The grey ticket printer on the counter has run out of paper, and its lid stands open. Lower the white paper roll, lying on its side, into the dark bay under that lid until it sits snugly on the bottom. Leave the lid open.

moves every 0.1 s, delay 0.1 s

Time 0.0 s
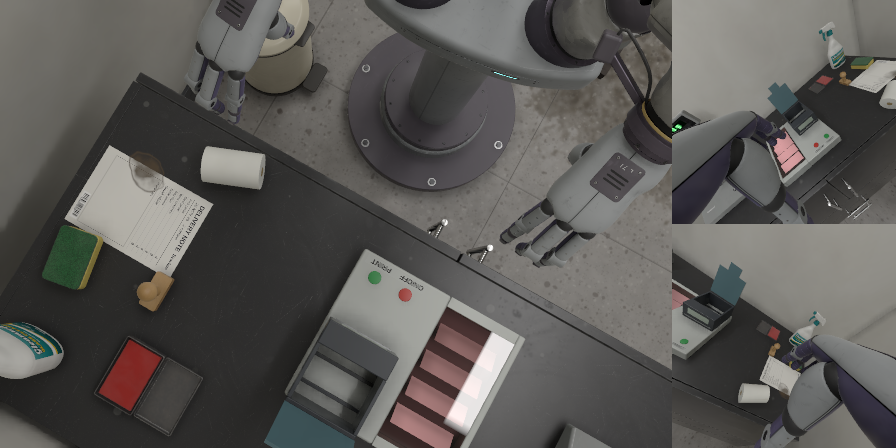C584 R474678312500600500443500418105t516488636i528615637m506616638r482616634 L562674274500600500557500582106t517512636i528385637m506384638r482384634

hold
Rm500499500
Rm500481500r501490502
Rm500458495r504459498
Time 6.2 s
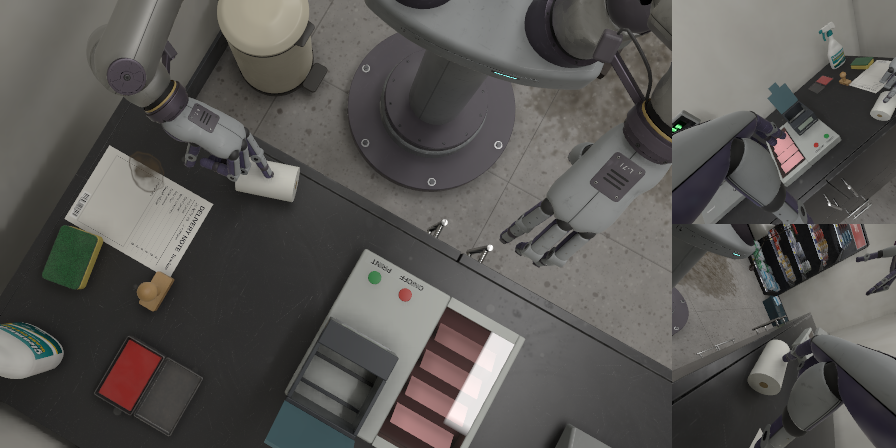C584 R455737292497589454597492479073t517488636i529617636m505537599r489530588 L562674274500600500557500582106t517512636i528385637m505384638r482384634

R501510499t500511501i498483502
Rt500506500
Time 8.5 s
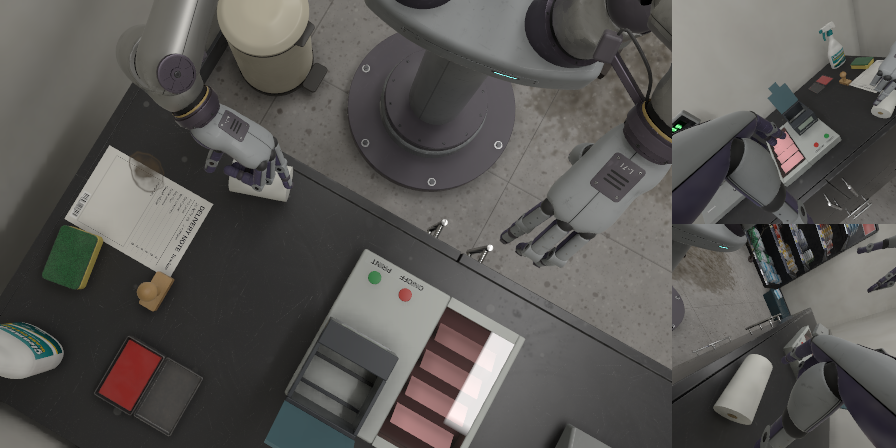C584 R466730288490589455597498474070t517488636i528613638m506536599r489531588 L562674274500600500557500582106t517512636i528385637m506384638r482384634

hold
R500500500
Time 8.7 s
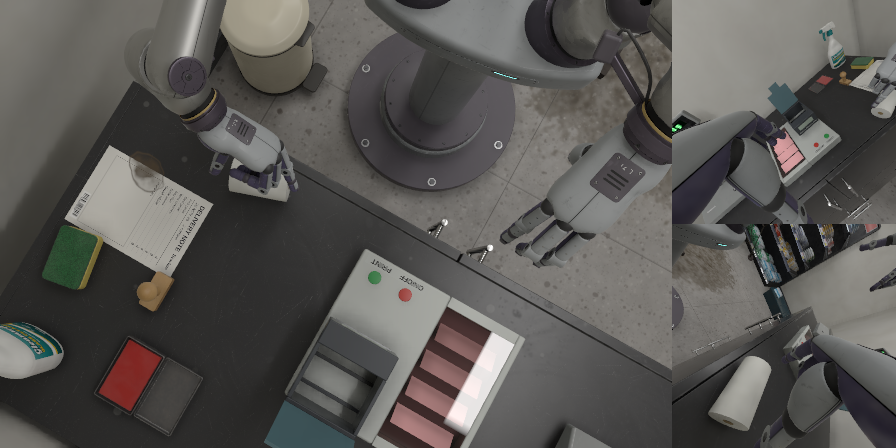C584 R467730287489589456596499474071t517488636i528614638m506536599r489531588 L562674274500600500557500582106t517512636i528385637m505384638r482384634

hold
R500501500500500499500
R499505500500499497500
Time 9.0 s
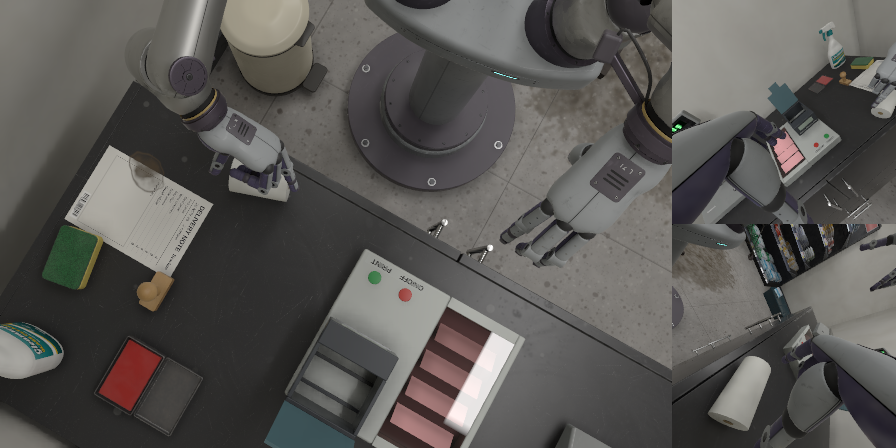C584 R467730287489589455596499473071t517488636i528614637m506536599r489531588 L562674274500600500557500582106t517512636i528385637m506384638r482384634

R499511501499499495500
R500515501
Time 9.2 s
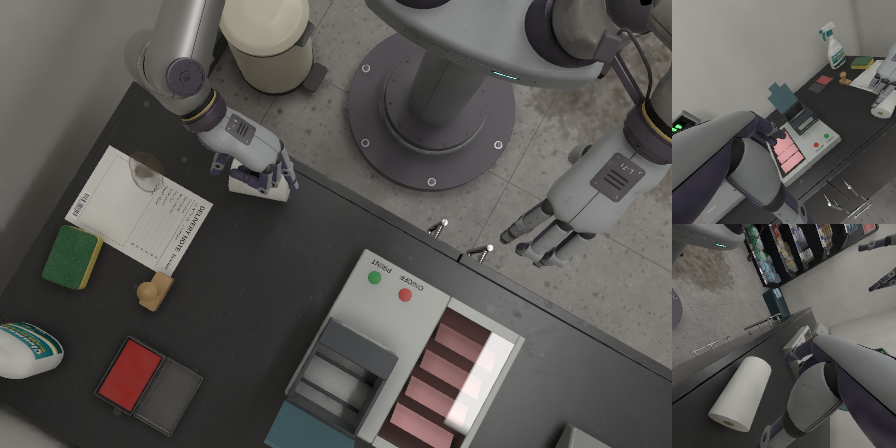C584 R467731287491589455597497474071t517488636i528614637m505536599r489531588 L562674274500600500557500582106t517512636i528385637m505384638r482384634

R501516501
R501514499
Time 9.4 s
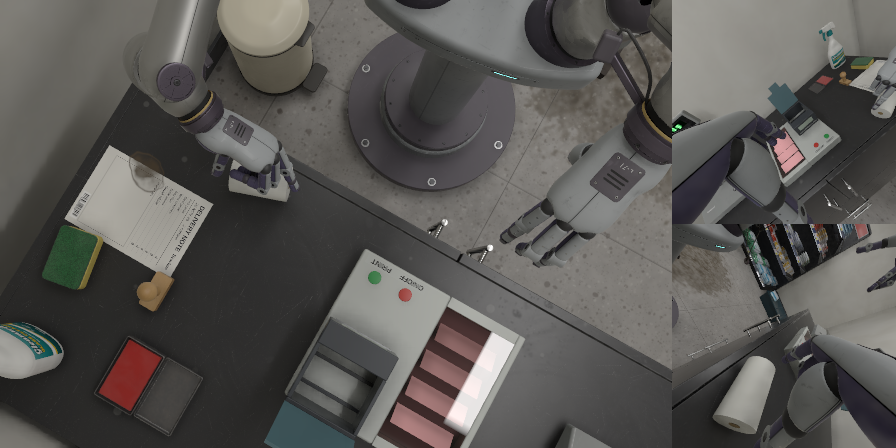C584 R467734287494589455596494474071t517488636i528614637m505536599r489531588 L562674274500600500557500582106t517512636i528385637m506384638r482384634

R500512499
R501508500
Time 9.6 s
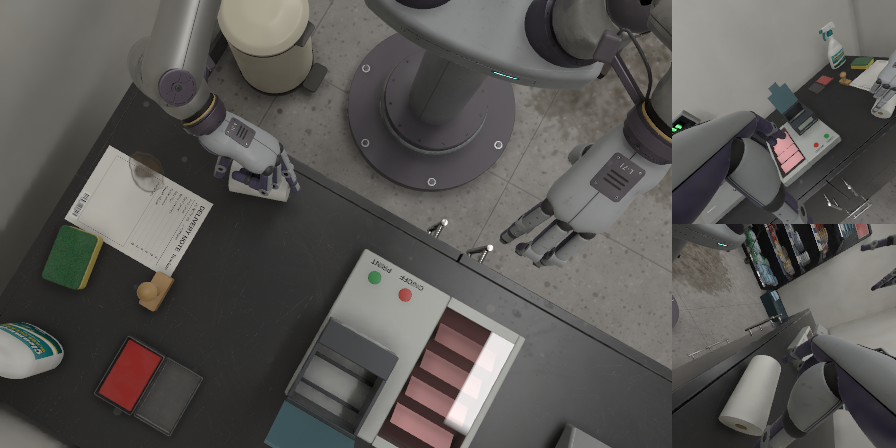C584 R467736287494589455596494474071t517488636i528614637m506536599r489531588 L562674274500600500557500582106t517512636i528385637m505384638r482384634

R500505500
hold
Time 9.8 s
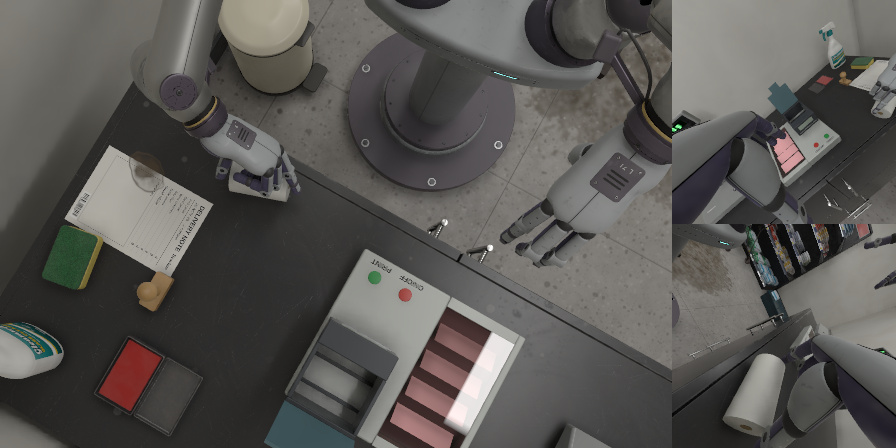C584 R467739287494589455596494474071t517488636i528614637m505536599r489531588 L562674274500600500557500582106t517512636i528385637m506384638r482384634

hold
Rt500507501i500497501
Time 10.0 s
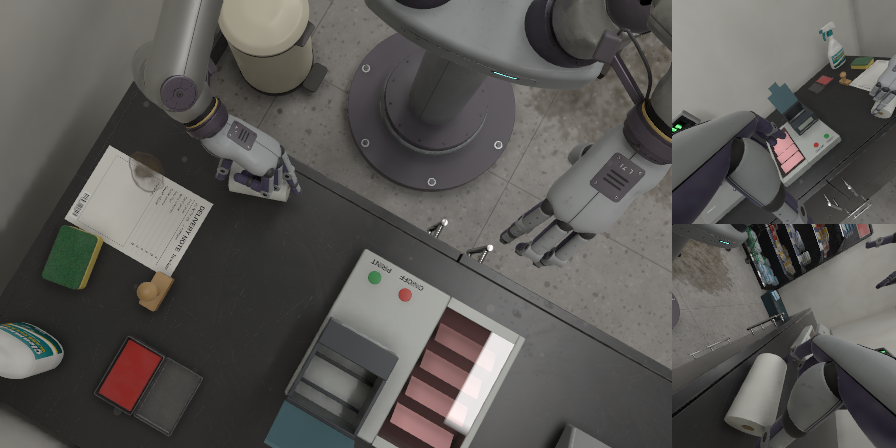C584 R467740287494589455596494474071t517488636i528614637m505536599r489531588 L562674274500600500557500582106t517512636i528385637m506384638r482384634

Rt500509501i499492501
Rt500508501i499489501
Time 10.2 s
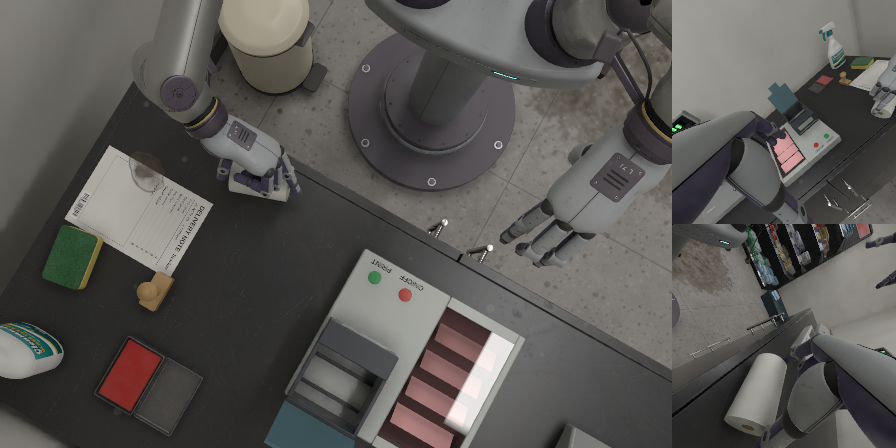C584 R467740287494589455596494474066t517492636i528613638m506536599r489531588 L562674274500600500557500582106t517512636i528385637m506384638r482384634

Rt500503500i499490499
Rt500505501i500499501m500500499r500500499
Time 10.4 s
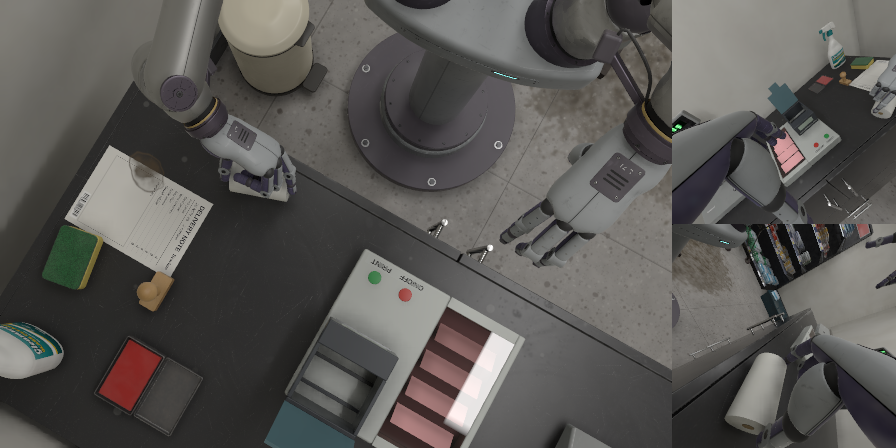C584 R467740287494589455596494474059t517495637i528607639m505536599r489531588 L562674274500600500557500582106t517512636i528385637m506384638r482384634

Rt500514502i500493503m500498495r500499495
Rt500522502i499484503
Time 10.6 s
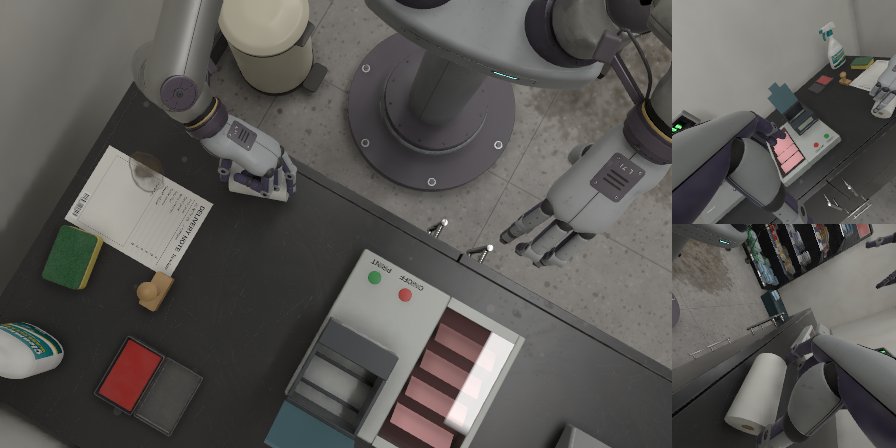C584 R467740287494589455596494474059t517496637i528606639m505536598r489531588 L562674274500600500557500582106t517512636i528385637m505384638r482384634

Ri499482503m500498495r500499495
Rt501519501i498480502m500498495r500499495
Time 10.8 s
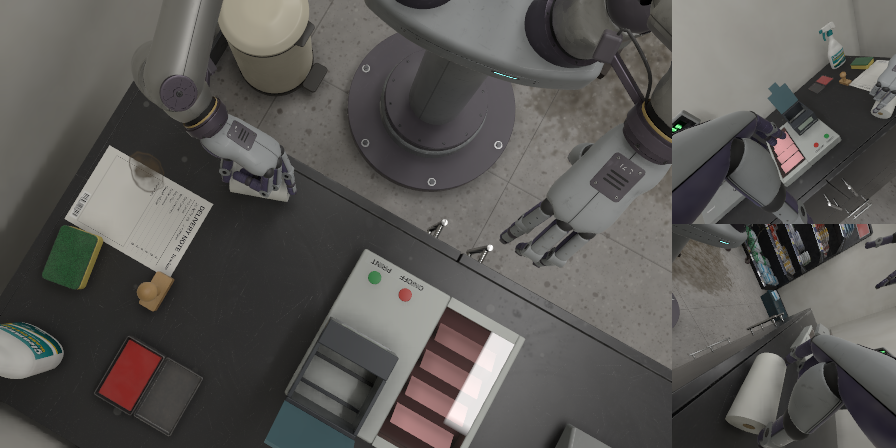C584 R467740287494589455596494474055t516498637i528606639m506535594r489530584 L562674274500600500557500582106t517512636i528385637m506384638r482384634

Rt502519501i499481502m500498495r500499495
Rm500498495r500499495
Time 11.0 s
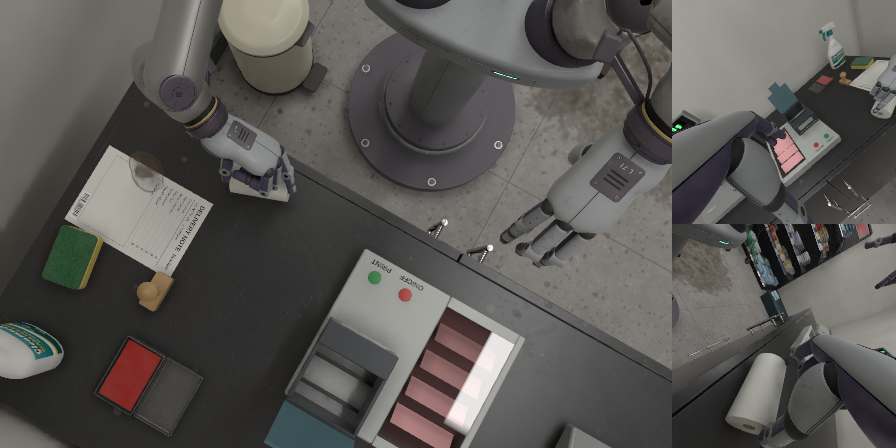C584 R467740287494589455596493474055t516498637i527606640m506533591r489529580 L562674274500600500557500582106t517512636i528385637m505384638r482384634

Rm500499495r500499495
Rm500499495r500499495
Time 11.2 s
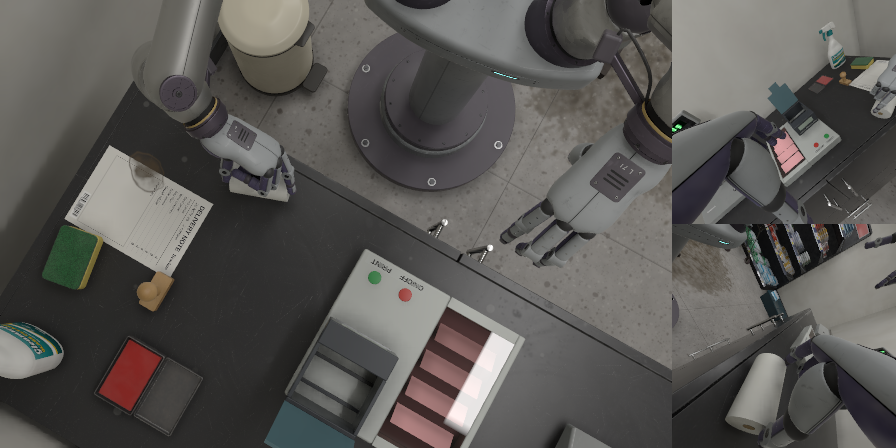C584 R467740287494589455596493474054t516498637i527606640m506532588r489529577 L562674274500600500557500582106t517512636i528385637m505384638r482384634

R500499500m500499495r500500495
R501492499499501502500m500499495r500500495
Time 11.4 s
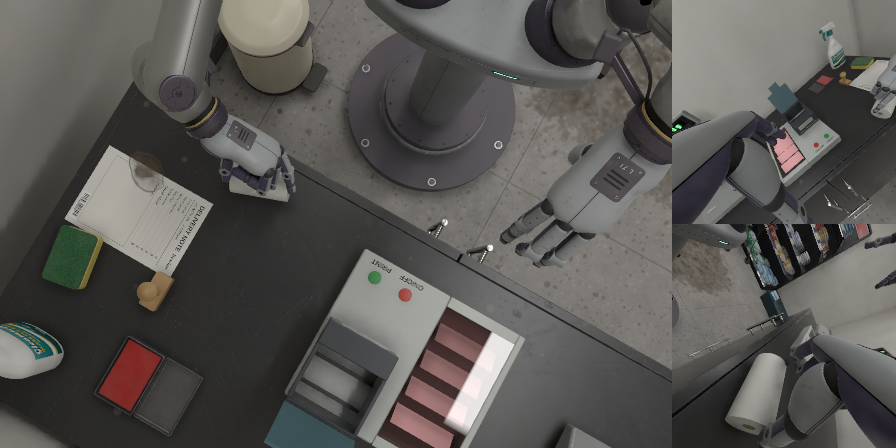C584 R467740287494589455596493474054t516498637i527606640m506532585r489528574 L562674274500600500557500582106t517512636i528385637m506384638r482384634

R502482497498502503500
R504473494496502505500m500500497
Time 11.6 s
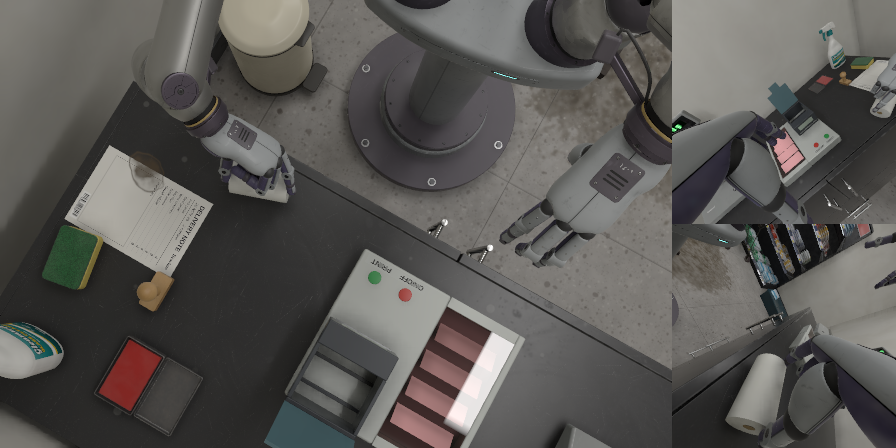C584 R468737287492588454596495473054t516498637i527606640m506531582r489528571 L562674274500600500557500582106t517512636i528385637m506384638r482384634

R505467488495503507500
R510465479494505508500
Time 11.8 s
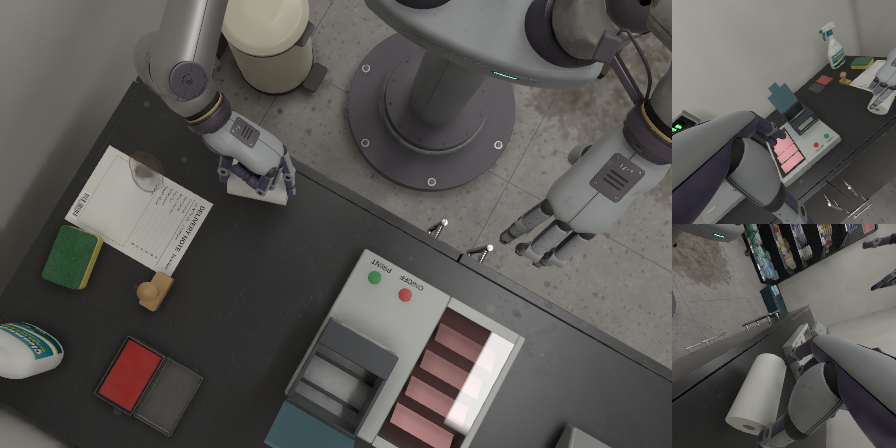C584 R468731285488586451596498472054t516498637i527606640m505531580r489528571 L562674274500600500557500582106t517512636i528385637m506384638r482384634

R514466471493506507500
R517471465493505506500
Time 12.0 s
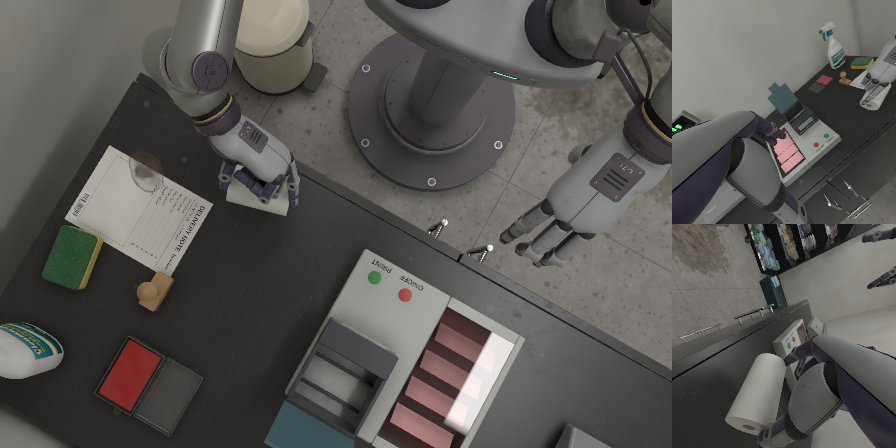C584 R471724279481583448595502468054t516498637i527606640m506531579r489528571 L562674274500600500557500582106t517512636i528385637m506384638r482384634

R517476460493505506500
R519483458493505504500
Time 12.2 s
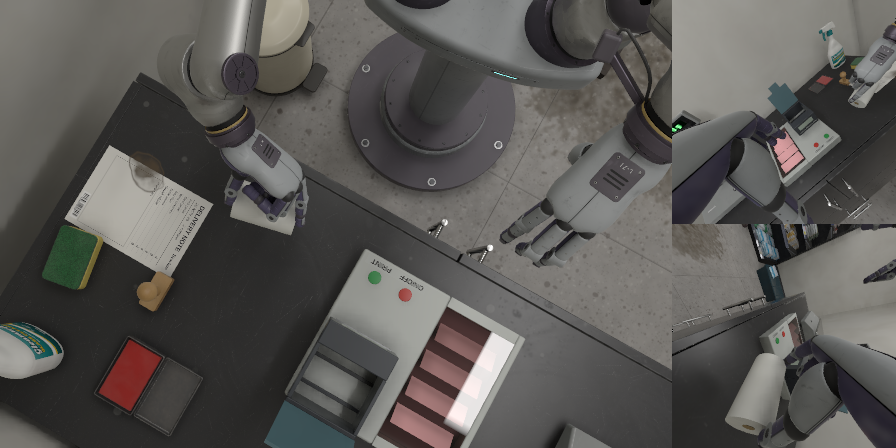C584 R474717271475580445593504464054t516498637i527606640m506531579r489528571 L562674274500600500557500582106t517512636i528385637m505384638r482384634

R519487458493505503500t503520502m500501499
R520490456493505502500
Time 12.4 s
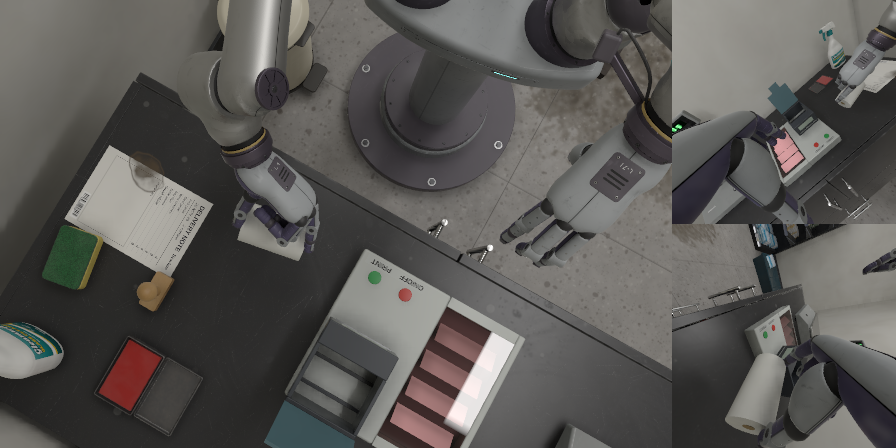C584 R478714262471576442592504460054t516498637i527606640m506531579r489528571 L562674274500600500557500582106t517512636i528385637m505384638r482384634

R520491455493505501500
R519494455493504501500
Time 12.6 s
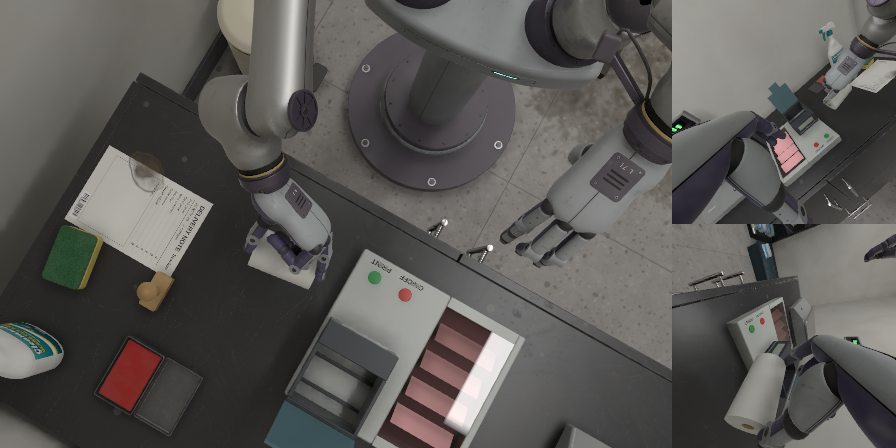C584 R483712253468573439590503457054t517498637i527606640m505532578r489528571 L562674274500600500557500582106t517512636i528385637m506384638r482384634

R519496454493503501500
R519497453492503500500
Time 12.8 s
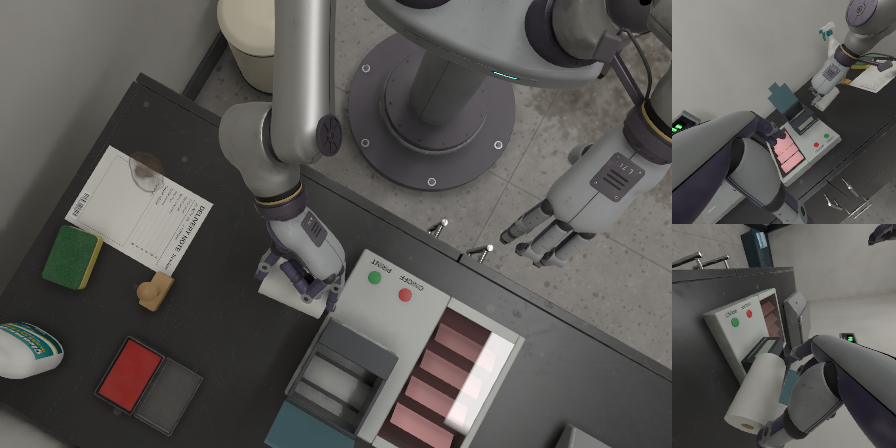C584 R487710243466570437589502454054t517498638i527606640m506532578r489528571 L562674274500600500557500582106t517512636i528385637m506384638r482384634

R520499452492503500500
R519501452492503500500
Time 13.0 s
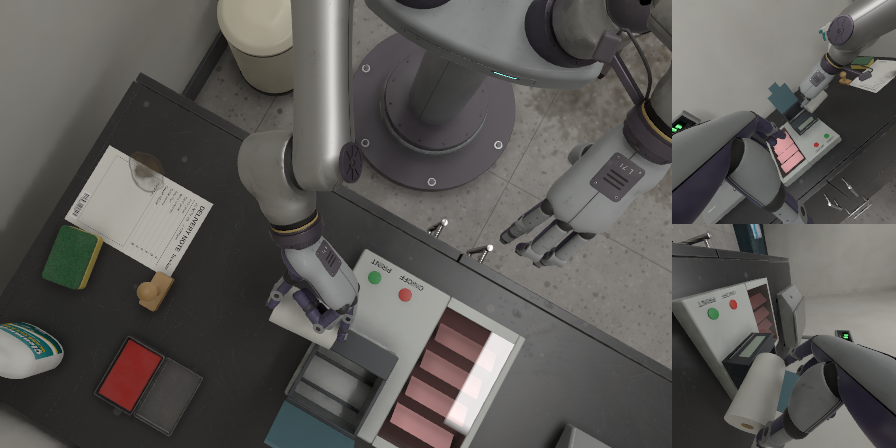C584 R492710232465567434588499452054t517498638i527606640m505532578r489528571 L562674274500600500557500582106t517512636i528385637m506384638r482384634

R517502455492503499500
R515501461493502499500
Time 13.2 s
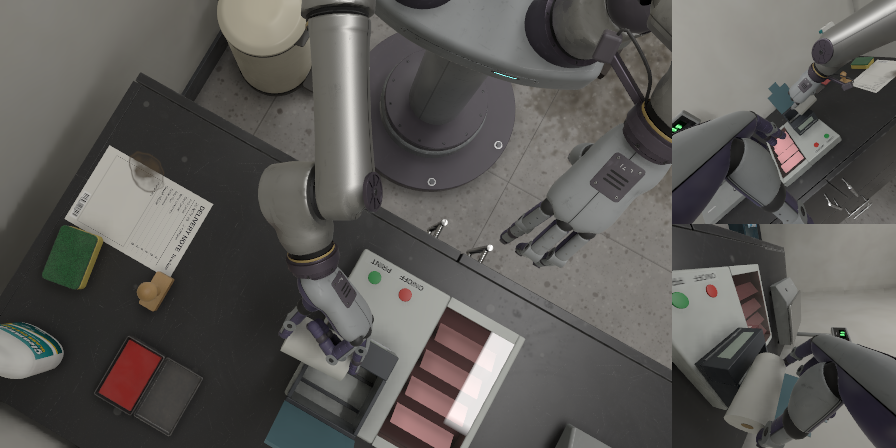C584 R496710222464563432587496450054t518498638i527606640m505532578r489528571 L562674274500600500557500582106t517512636i528385637m506384638r482384634

R513501468494502500500t500520501
R510501478495501500500
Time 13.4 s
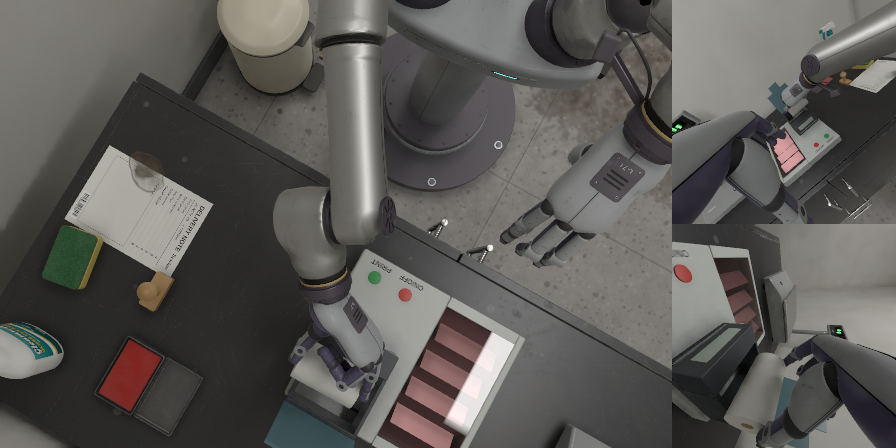C584 R500710214463560429586493449054t518498638i527606640m505532578r489528571 L562674274500600500557500582106t517512636i528385637m505384638r482384634

R507501484496501500500
R503501492
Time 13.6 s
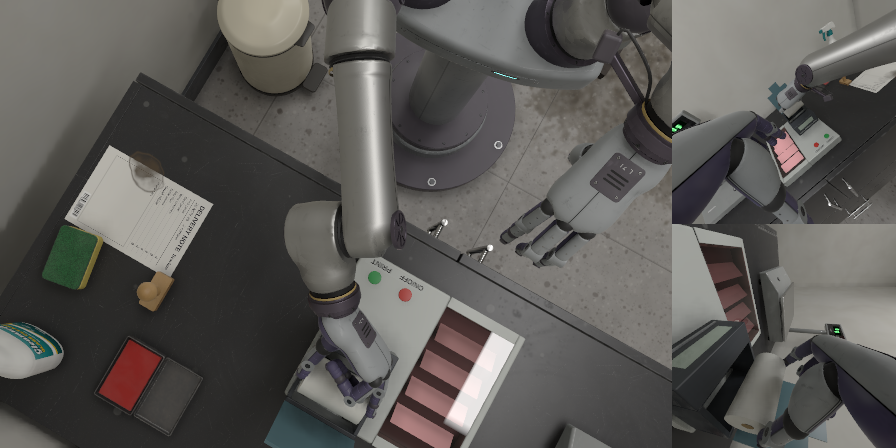C584 R502710210463558428585491449054t517498637i527606640m505532578r489528571 L562674274500600500557500582106t517512636i528385637m506384638r482384634

R501500497499500500500
hold
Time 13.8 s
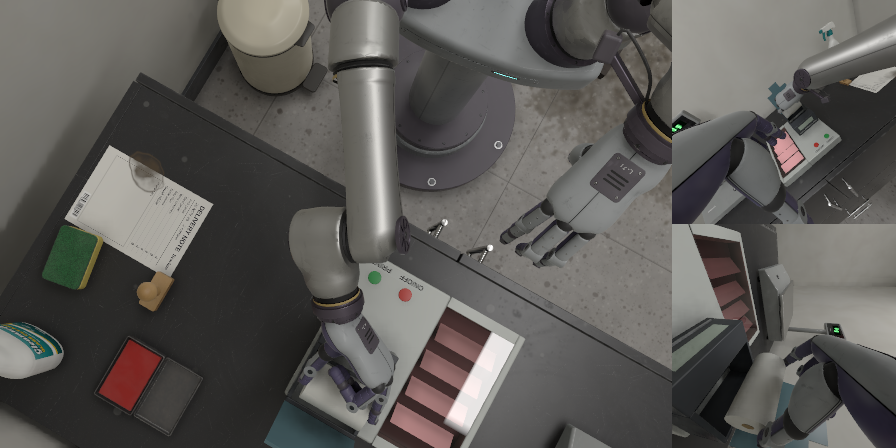C584 R503710208462558427585491448054t517498637i527606640m506532578r489528571 L562674274500600500557500582106t517512636i528385637m505384638r482384634

hold
R500504501
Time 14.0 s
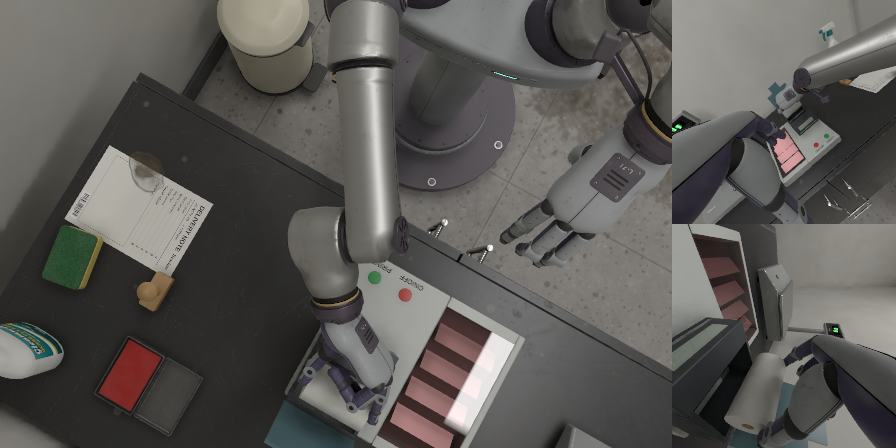C584 R502710208463557427585490448054t517498637i527606640m505532578r489528571 L562674274500600500557500582106t517512636i528385637m506384638r482384634

R499508501499500500500
R499514501
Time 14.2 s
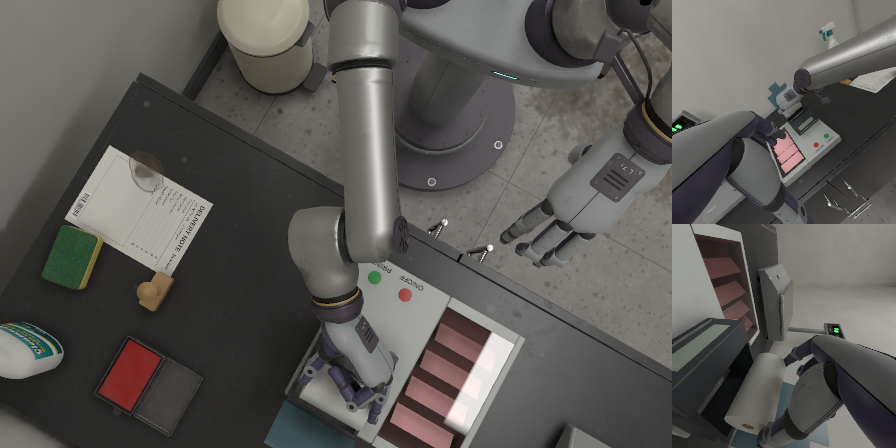C584 R502711209463557427585490449054t517498637i527606640m505532578r489528571 L562674274500600500557500582106t517512636i528385637m506384638r482384634

R499518501
R500520501
